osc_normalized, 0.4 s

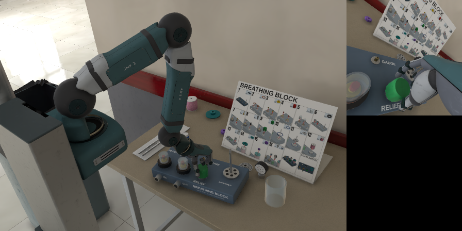R 397 -154 99, 0 0 -100, 89 -45 0, 24, tips -5 18 125, 35 70 126, 6 44 68. Base. Camera -354 -816 996, 58 61 -54, 66 -74 -12

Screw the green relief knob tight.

[0.000, 0.000, 0.000, 0.000, 0.000, 0.000, 1.00, 0.061, 0.053, 0.001, -0.046, -0.057, -0.012, 0.000, -0.001, 0.006, 0.000, 0.000, 0.000]
